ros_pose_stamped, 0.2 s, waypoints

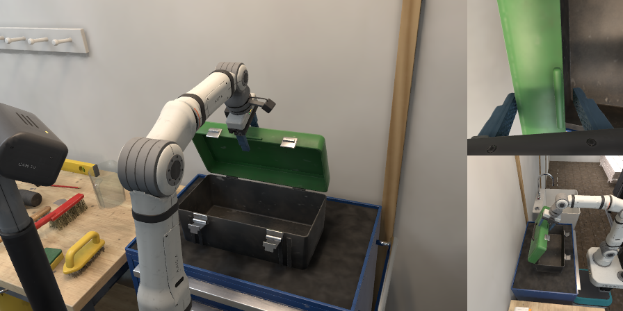R 565 20 313, 41 1 -91, -91 0 -41, 68. Camera -412 -432 835, 78 41 -47, 42 -90 -8
pose: {position: {x: 0.5646, y: 0.0195, z: 0.3129}, orientation: {x: -0.692, y: 0.691, z: -0.145, w: 0.152}}
gripper: {position: 0.0680}

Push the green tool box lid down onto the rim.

pose: {position: {x: 0.5228, y: 0.0186, z: 0.2962}, orientation: {x: -0.687, y: 0.680, z: -0.176, w: 0.185}}
gripper: {position: 0.0820}
